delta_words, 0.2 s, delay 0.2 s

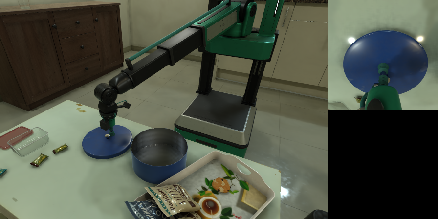R -208 531 655, 0 100 0, 89 0 -46, 0. Camera 548, 1 52 85, 100 -2 0

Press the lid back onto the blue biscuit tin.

R up 20
